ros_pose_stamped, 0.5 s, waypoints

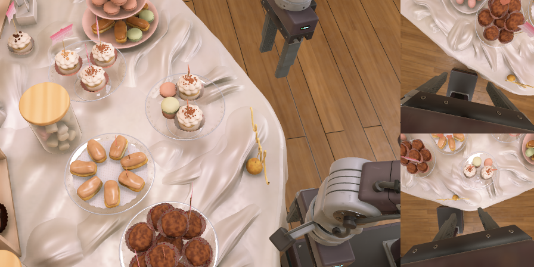R 377 -352 289, 6 7 -100, 18 -98 -6, 60. L 407 8 220, 0 0 -100, 0 -100 0, 110. Camera 637 171 974, -11 -48 -87, -98 18 3
right_pose: {position: {x: 0.3765, y: -0.3521, z: 0.2886}, orientation: {x: -0.995, y: -0.090, z: -0.032, w: 0.033}}
right_gripper: {position: 0.0597}
left_pose: {position: {x: 0.4068, y: 0.0076, z: 0.2205}, orientation: {x: -1.000, y: 0.000, z: 0.001, w: 0.000}}
left_gripper: {position: 0.1100}

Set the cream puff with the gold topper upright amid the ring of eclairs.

right_pose: {position: {x: 0.3891, y: -0.3262, z: 0.2640}, orientation: {x: -0.921, y: -0.346, z: -0.128, w: 0.127}}
left_pose: {position: {x: 0.4067, y: 0.0080, z: 0.2206}, orientation: {x: -1.000, y: 0.000, z: 0.001, w: 0.000}}
